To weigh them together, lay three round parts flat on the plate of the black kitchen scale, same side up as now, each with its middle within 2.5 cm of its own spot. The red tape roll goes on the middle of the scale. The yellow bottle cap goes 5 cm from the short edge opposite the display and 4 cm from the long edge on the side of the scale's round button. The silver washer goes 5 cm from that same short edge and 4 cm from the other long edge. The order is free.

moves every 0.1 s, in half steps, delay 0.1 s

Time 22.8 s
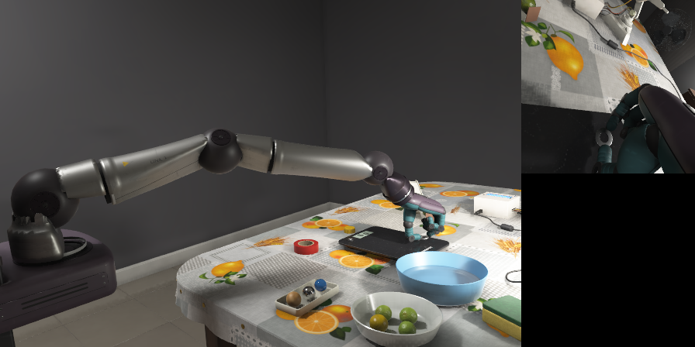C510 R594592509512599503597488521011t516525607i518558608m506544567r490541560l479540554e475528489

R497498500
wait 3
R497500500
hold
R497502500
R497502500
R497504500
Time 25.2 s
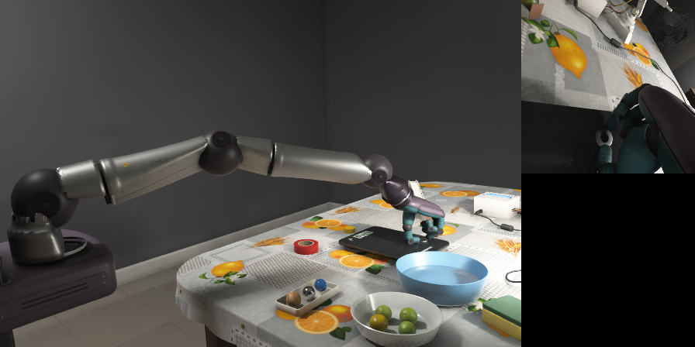C510 R594594509512599503597488521011t516525607i518558608m506544567r490541560l479540554e475530489

hold
Rt500500499i500498499
Rt499500500i500499500
Rt500498500i500502500
Rt499495501i499505500
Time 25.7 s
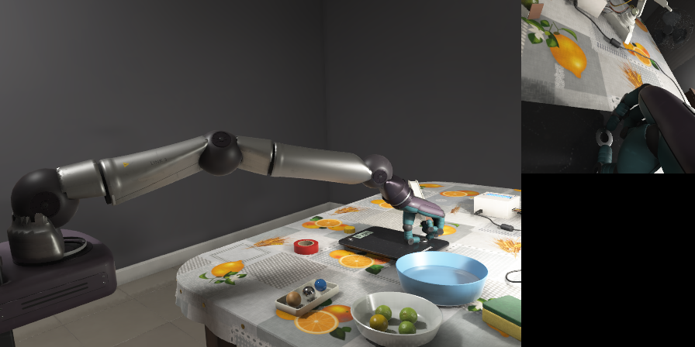C510 R594594509512599503597488521012t516525606i518558608m506544567r490541560l479540554e475530489

hold
Rt500497500
Rt500498500i500501500
hold
Rt498494501i499509500m500500503r500500502l500500502
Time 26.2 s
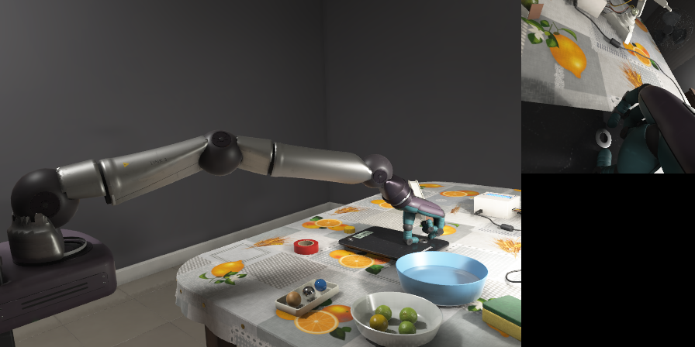C510 R594594509512599503597488521018t516521606i518563608m506544567r490541560l479540554e475529489

Rt500494500i499509499m500500505l500500503
Rt500494500m500500505
Rt501495500m500500504r500500502
Rr500500502l500500502
Rt501497499r500500502
